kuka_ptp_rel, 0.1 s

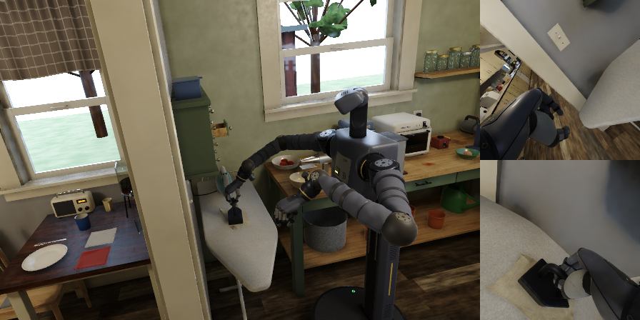R joints 68 61 -79 100 55 -54 40, 590 -301 977, 0 0 -100, 99 12 0, 0, tips 17 45 122, 20 57 124, 3 48 123, -12 53 120, -29 54 109. L joints 81 65 -72 138 52 -81 68, 470 201 1132, 17 -2 -99, -98 9 -17, 13, tips 15 -27 124, 15 -66 125, 6 -44 74, -10 -40 66, -21 -39 60. Torso joints 773. Camera 764 1162 1794, -14 -92 -36, -98 19 -10

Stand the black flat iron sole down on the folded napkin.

R: PTP_REL {A1 0.02, A2 -0.05, A3 0.00, A4 0.02, A5 -0.06, A6 -0.08, A7 0.06}
L: PTP_REL {A1 -0.04, A2 0.11, A3 0.00, A4 -0.03, A5 0.01, A6 0.14, A7 -0.07}
L: GRIP(12.8)
